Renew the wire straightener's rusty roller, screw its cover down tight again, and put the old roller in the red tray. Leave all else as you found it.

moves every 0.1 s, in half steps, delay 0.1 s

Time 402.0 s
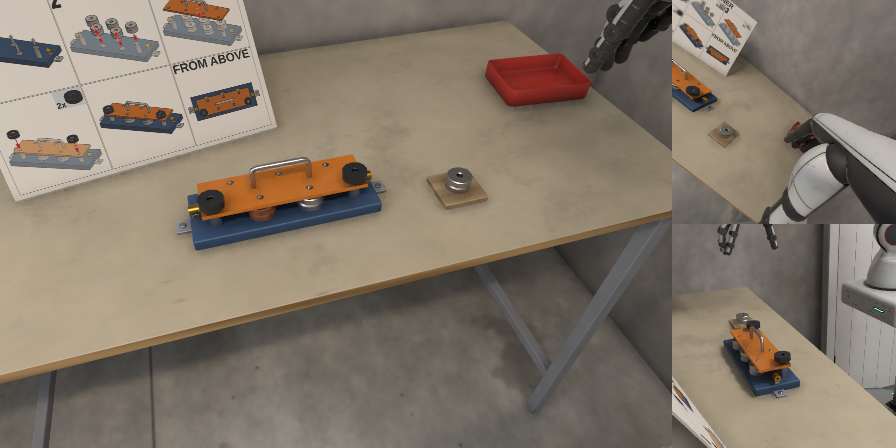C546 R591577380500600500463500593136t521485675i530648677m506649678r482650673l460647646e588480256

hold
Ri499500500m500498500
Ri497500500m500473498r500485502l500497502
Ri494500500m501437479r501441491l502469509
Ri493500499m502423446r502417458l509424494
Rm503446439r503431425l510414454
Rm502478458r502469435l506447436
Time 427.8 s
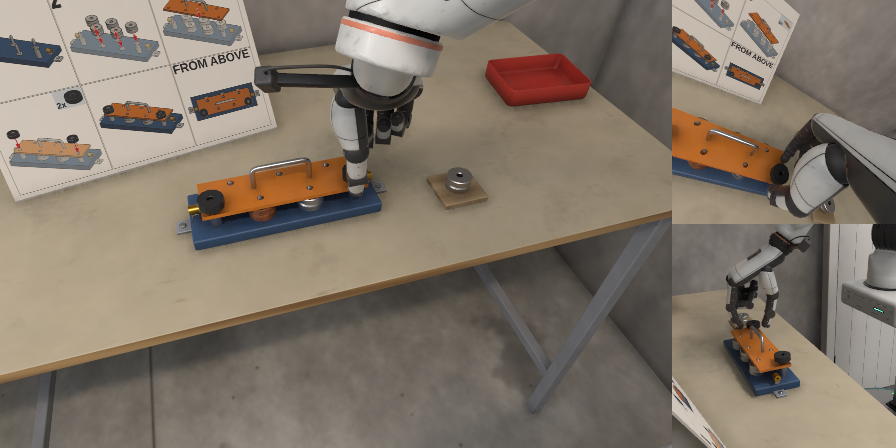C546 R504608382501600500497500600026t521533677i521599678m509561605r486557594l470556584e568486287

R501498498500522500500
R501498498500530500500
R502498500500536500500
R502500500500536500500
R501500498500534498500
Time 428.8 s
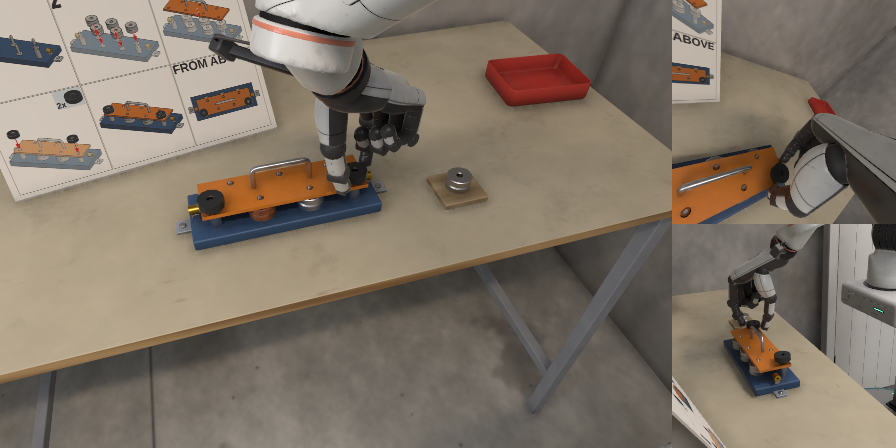C546 R504608382500600499550500587026t521533677i521599678m509561605r486557594l470556584e558491292

R501500498500538498500
R501500498500538498500
R502500500500536500500
R502498500498538500500
R502498500498538500500
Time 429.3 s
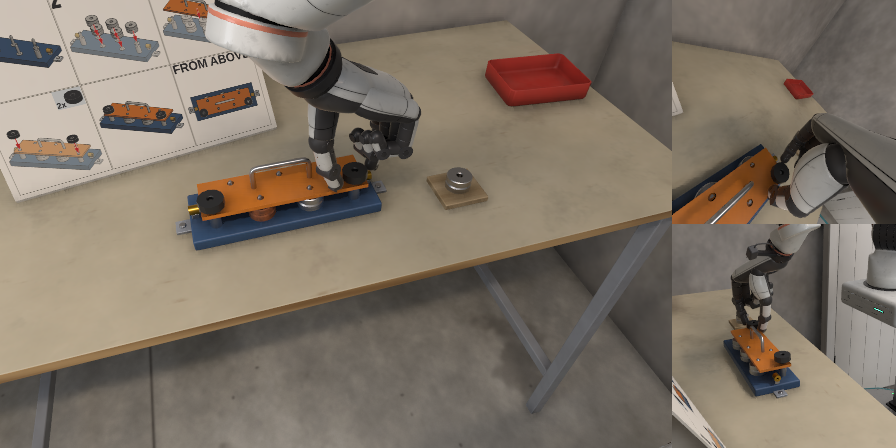C546 R504608382500600500579500561026t521533677i521599678m509561605r486557594l470556584e551496297

R502498501500538498500
R504500501500538498500
R504500499500540500500
R502498500498538500500
R502498500498538500500
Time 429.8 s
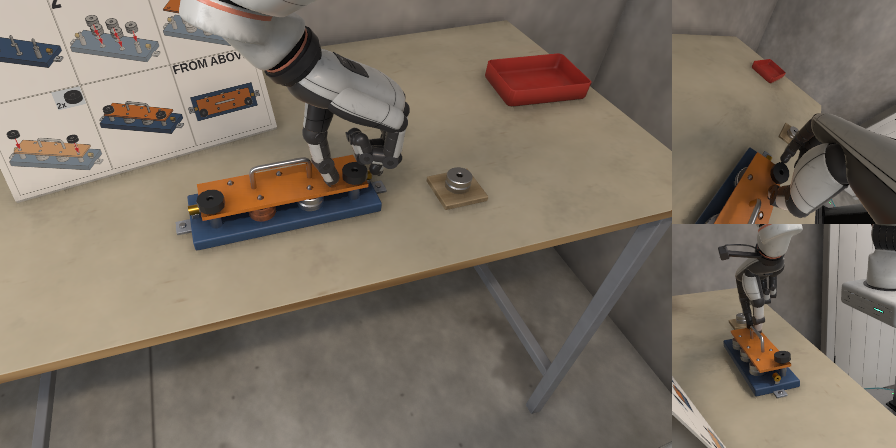C546 R504608382500600500596500527026t521533677i521599678m509561605r486557594l470556584e545503304

R502500501500542500500
R504500501500540500500
R502498500498540500500
R502498500498542500500
R504500501500546500500
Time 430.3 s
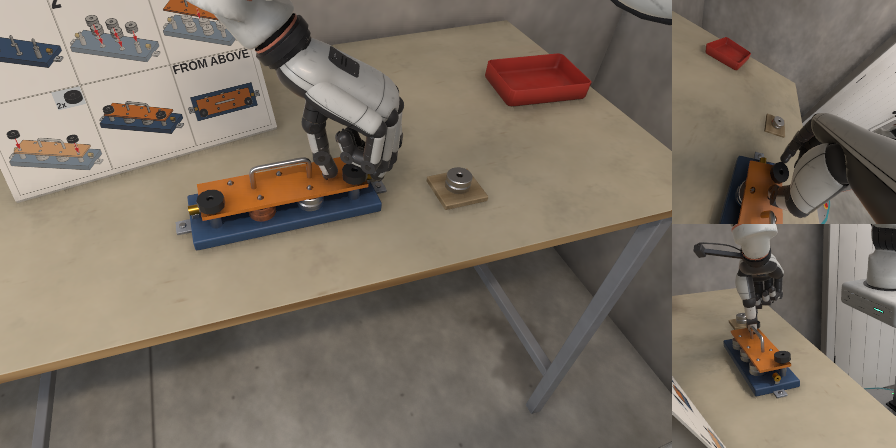C546 R504608382500600499599500489026t521533677i521599678m509561605r486557594l470556584e541511311

R504500501500546500500
R504500499498546500500
R504500499498534500500
hold
R501498498500502502500
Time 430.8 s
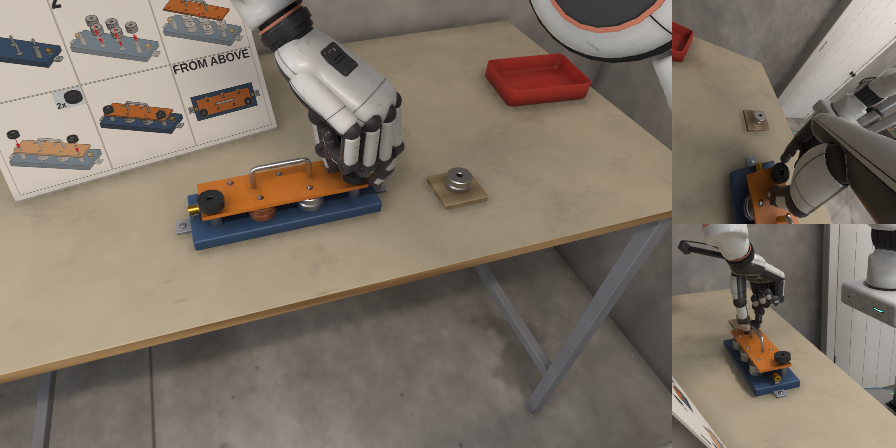C546 R504609383500600499588499453026t521533677i521599678m509561605r486557594l470556584e540520319

hold
hold
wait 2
Rt500505500i500496500
Rt500507500i500494500
Ri500494500
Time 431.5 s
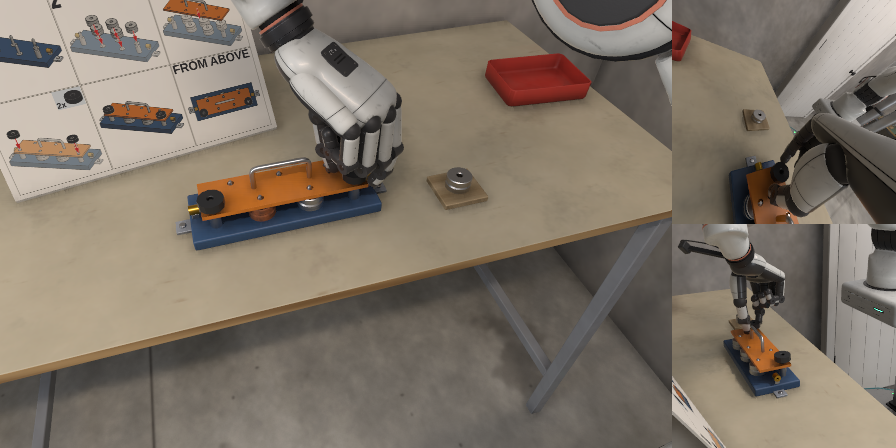C546 R504609383500600499588500453024t521534677i521599678m509561605r486557594l470556584e540519319

Rt500506500i500494500
Rt500505500i500498500
Rt500503499i500496499r500500499
Rt501506498i501492498m500500497r500500497l500500498
Rt501510497i502488497m500499495r500500496l501500496
Rr500500496l501501496
Rt501511497i501488497m500500495r500500496l501501496
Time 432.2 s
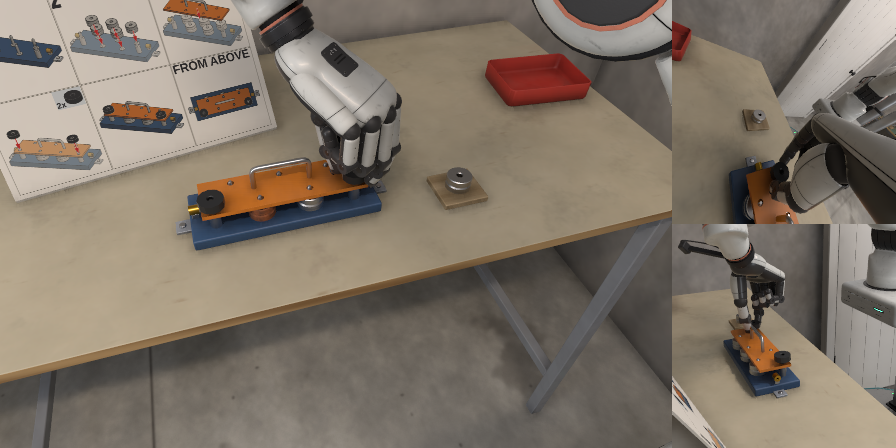C546 R504609382500600499588500453015t521541677i522593678m509562603r486557591l470556582e540519319

Rm500500495r500500496l501501497
Rr500501496l500501497
Rm500500496r500501496l500501497
Rm500500496r500501496l500501497
hold
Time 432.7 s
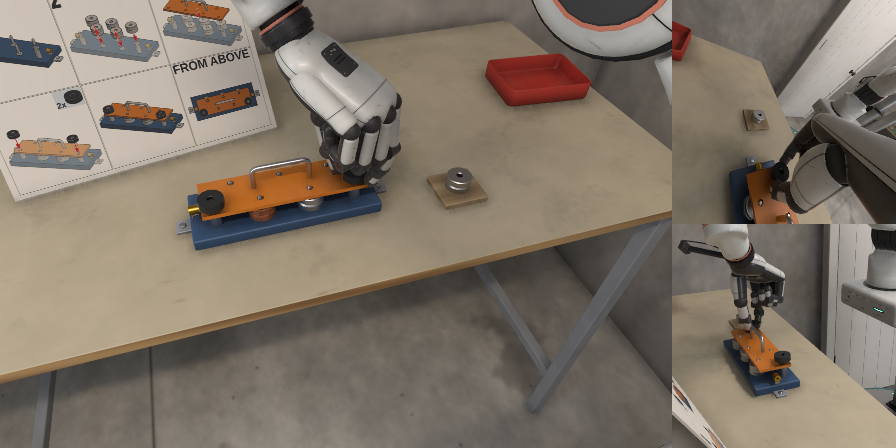C546 R504609382500600499588500453014t521541676i521593678m509561596r486558585l470558577e540520319

Rm500501496r499501497l500501497
hold
R502498500500496500500r499502498l500501498
R504498499500478500500m500502498r500502498
R504496499500462500500
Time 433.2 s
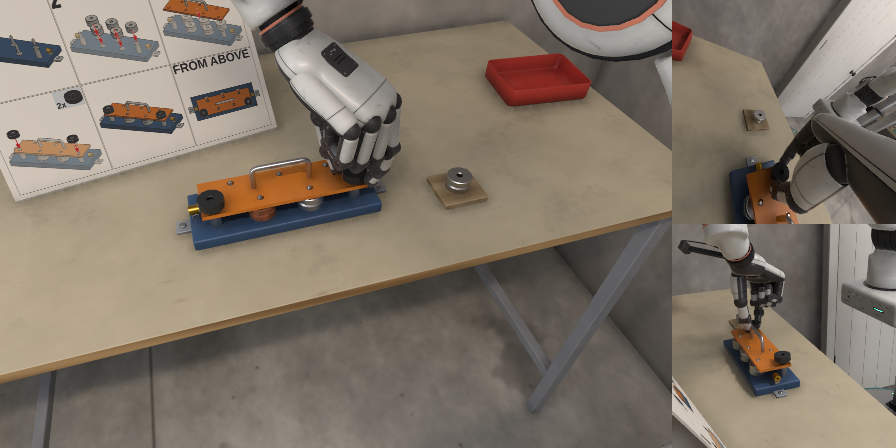C546 R504609383500600499589500454015t521541676i521593678m510562590r486559581l469559573e540519319

R502496500500454500500
R502496500500452500500
R502496500502454501500
R501496498502458501500
R501496498502458500500
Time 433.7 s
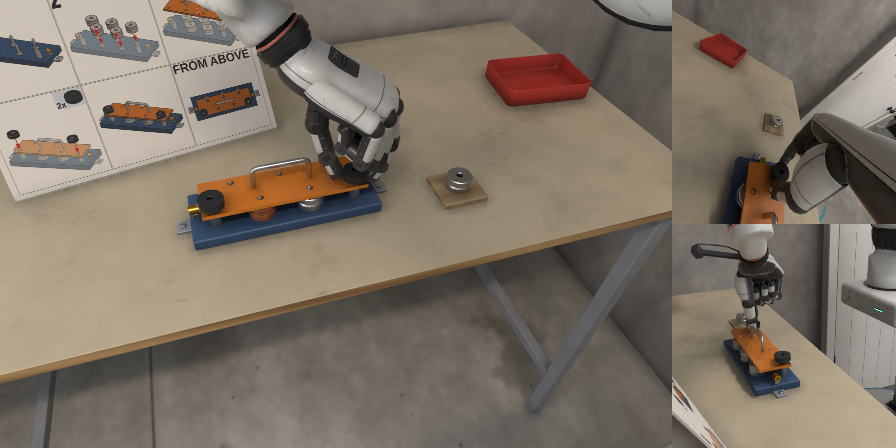C546 R504609382500600498599500489016t522541676i521592678m510564589r486560580l469559572e541511311

R502496500500458500500
R501494498500460500500
R502498500500510500500
hold
hold
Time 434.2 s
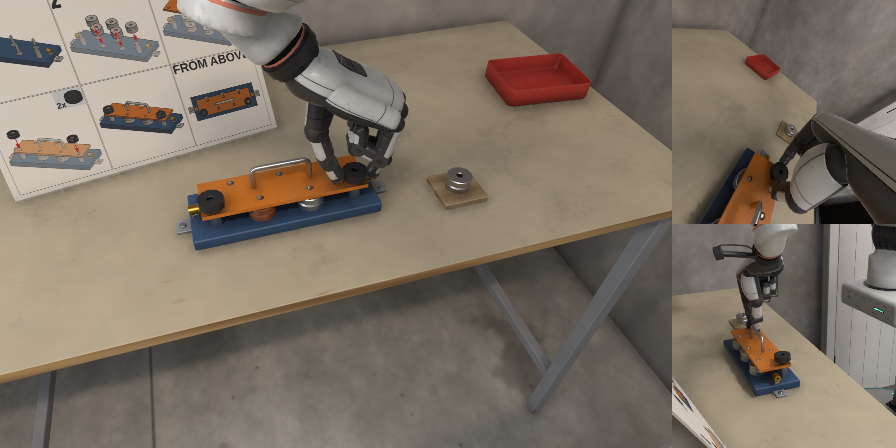C546 R504608382500600498598500518016t522541676i521592678m510564589r486560580l469559572e543506307

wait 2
Rt500507498i501492498
Rt500502500i500498500
Rt500499500i500501500
Rt500499500i500501500
Rt500498500i500502500
Rt500498500i500502500
Rt500495500i500505500m500500503r500499502l500499502
Rm500498507r500499505l500498505
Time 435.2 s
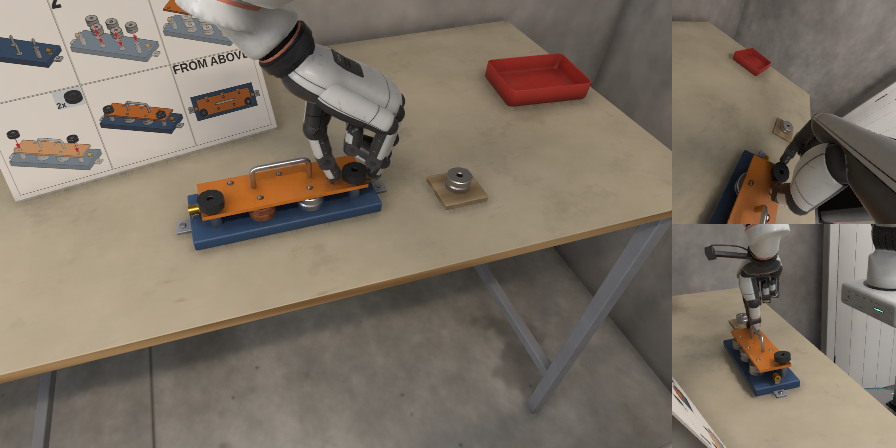C546 R504609382500600498599500513020t521539677i521596679m510564589r486560580l469559572e543507308

Ri500502500m499499508r500499505l501496506
Rm499500509r500498509l501498507
Rm500500504
Rm500500503r500499507l500501504
Rm500500503r500500503l501500502
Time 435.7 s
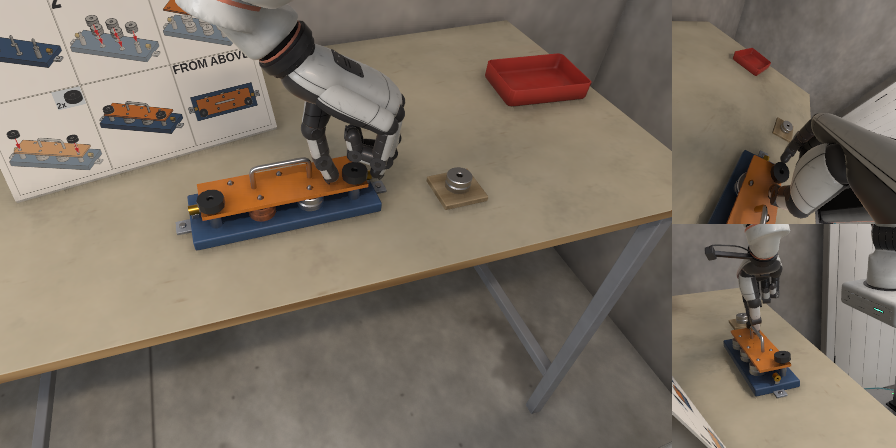C546 R504609382500600498599500513025t521534677i521600679m509563599r486557590l469556581e543507308

Rr500500502l501500502
Rm500500503l501499502
Rm500500503
hold
Rm500500502
R504498499
R504496499
hold
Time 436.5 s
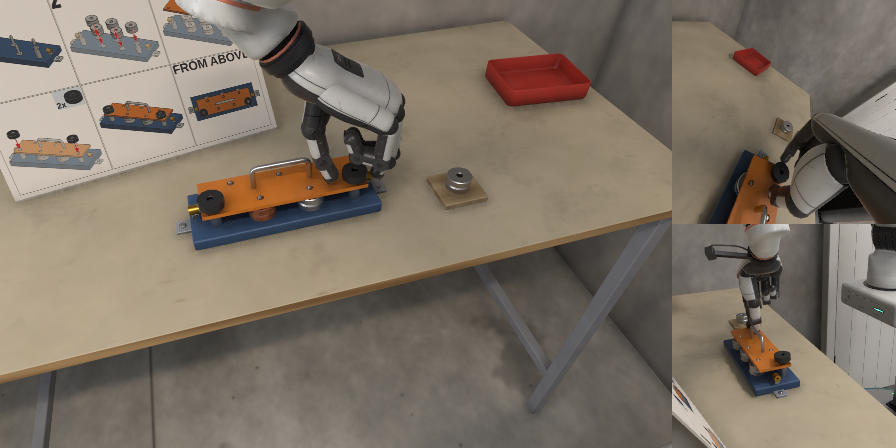C546 R504609382500600498599500513025t521534677i521600679m509562605r486557593l470555584e543507308

hold
hold
R502498500500510500500
R502498500500528500500
R504500499500540500500
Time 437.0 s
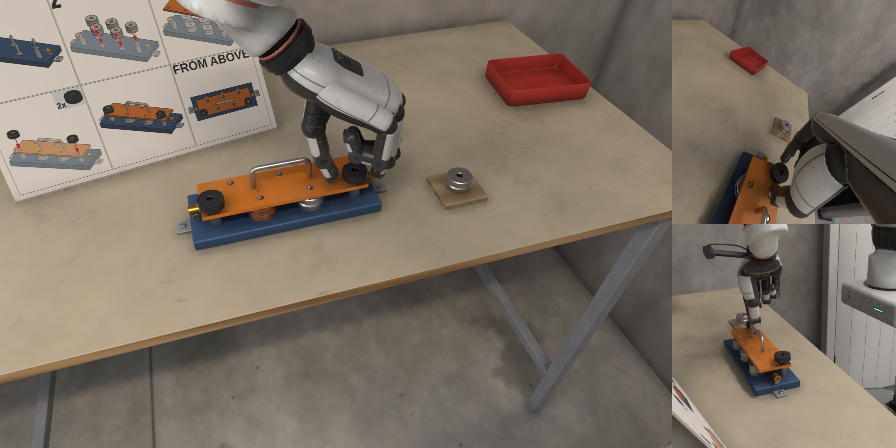C546 R504608382500600499600500507025t521534677i521600679m509562605r486557593l470555584e542508308

R504500499500542500500
R504500499500544500500
R502500500498546500500
R502500500498548500500
R504498499500540500500
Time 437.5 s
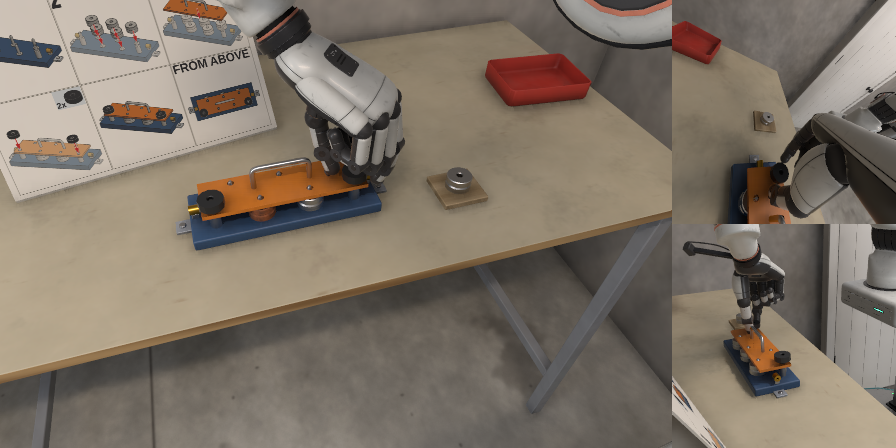C546 R504608382500600499594499466025t521534677i521600679m509562605r486557593l470555584e540516316

R504498499500522502500
hold
hold
R502498500498498500500
hold
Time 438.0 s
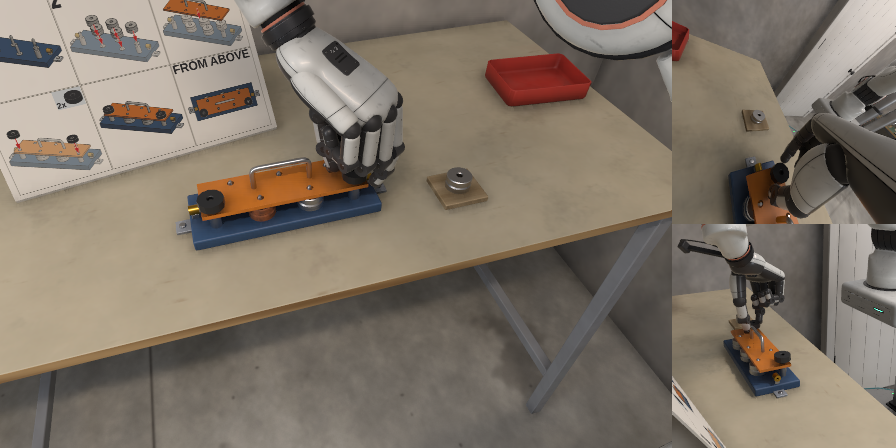C546 R504608383499600499588500452025t521534677i521600679m509562605r486557593l470555584e540519319

R502500500500500500500
hold
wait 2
Rt500504500i500493499
Rt500505500
Ri500494500
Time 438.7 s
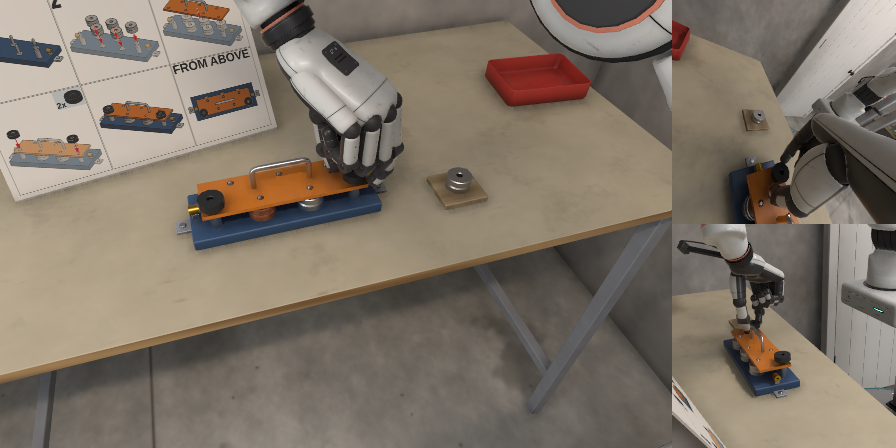C546 R504609383500600498588500452021t521536677i521596678m509562605r486557593l470555584e540520319

Rt500504500i500499500
Rt500504500i500501500
Rt501502499i501496499
Rt501505498i501492498m500500497r500500497l500501498
Rt501509498i501489498m500499495r500500496l501500496
Rr500500496l501501496
Rm500500495r500500496l501501496
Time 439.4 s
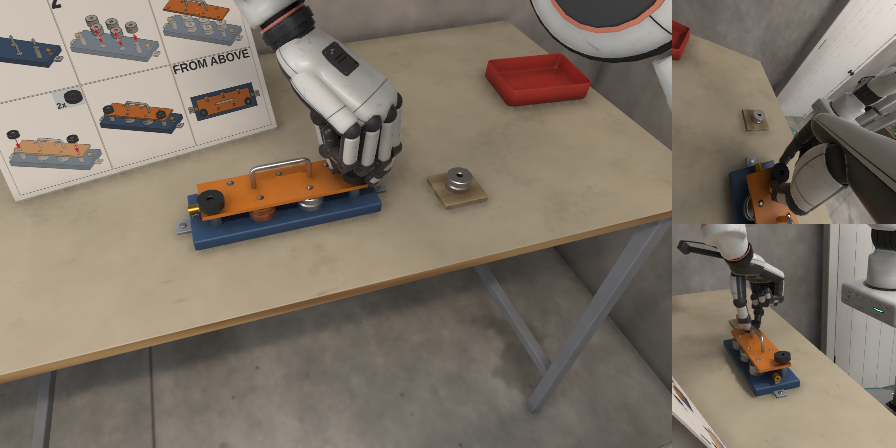C546 R504609383500600498588500452016t521540676i522593678m509562602r486557591l470556582e540520319

Rt501508498m500500495r500500496l501501496
Rr500501496
Rm500500496r500501496l500501497
Rm500500496r499501496l500501497
hold
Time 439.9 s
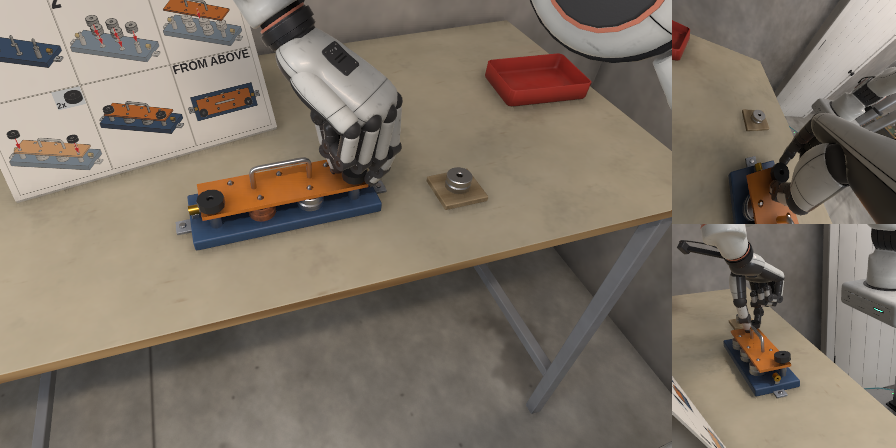C546 R504609383500600498588500453016t521540676i522593678m510562595r487558584l470558576e540520319

Rm500501496r499501497l500501497
hold
hold
R501498498500496500500m500501499r500502499l500501499
R501498498500488500500
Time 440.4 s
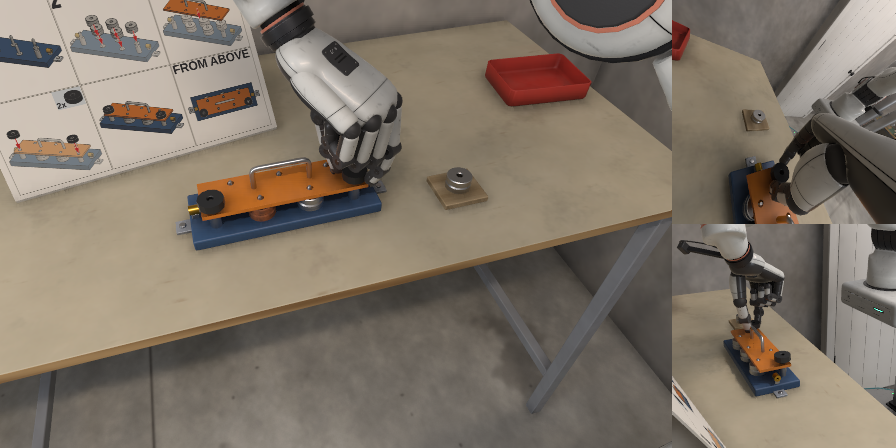C546 R504609383500600498588500453016t521540676i522593678m510563590r486558581l469559573e540520319

R504498499500482500500
R504498499500480502500r499502499
R502498500500478502500
R502496500500478500500
R502498500502478500500
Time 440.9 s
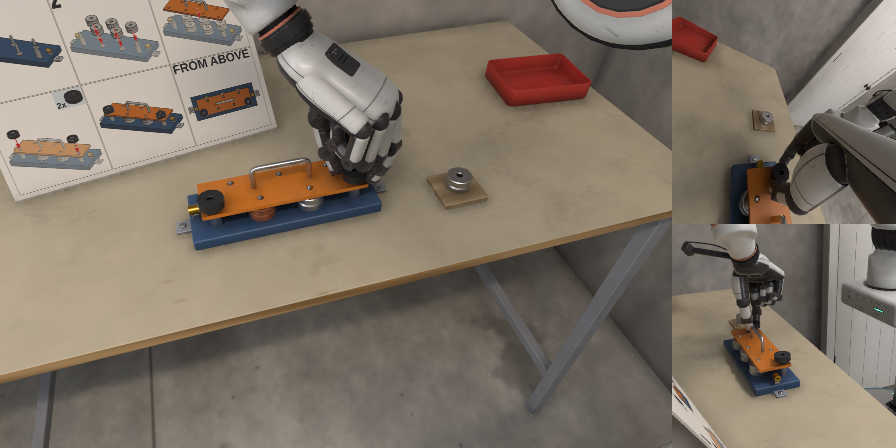C546 R504609382499600498594500467017t522540676i521592678m510564589r485561579l469560572e540517316

R502498500502478500500
R501496498500480500500
R501496498500480500500
R504496499500478500500
R502496500500478500500
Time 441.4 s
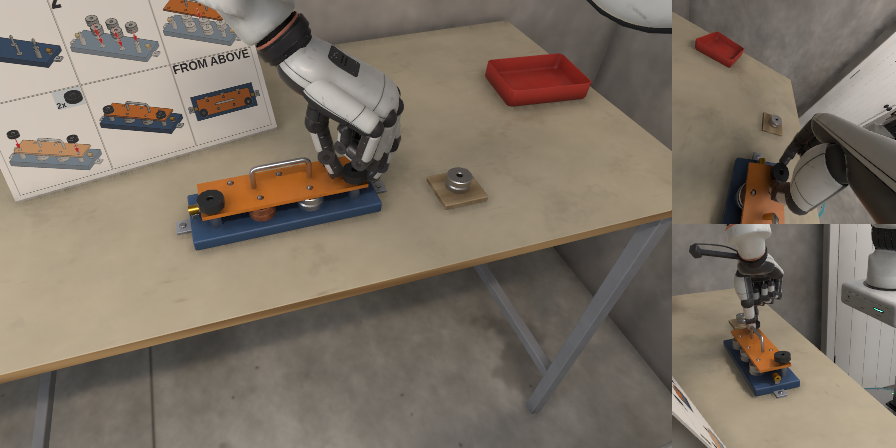C546 R504608382500600498599500489017t522540676i521592678m510564589r485561579l469560572e541513313

R502498500502478500500t498508498
R501496498502478501500
R501496498500480502500
R502496500500480500500
R502496500500478500500
